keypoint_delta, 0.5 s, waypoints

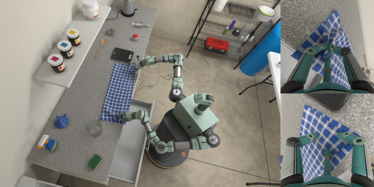R 50 1410 1119, -65 74 17, 72 67 -19, 60, tips 0 -38 146, 33 19 146, -33 19 147. L -32 1404 581, -77 62 19, -60 -79 15, 1, tips 0 9 148, 9 -4 149, -7 -3 149. Camera 2348, 9 86 50, 99 -10 0

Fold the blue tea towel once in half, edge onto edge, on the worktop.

R500502501497497501502503496t500499500i502503500m498503500 L519503501473469497532540486t500468477i460522463m538520463
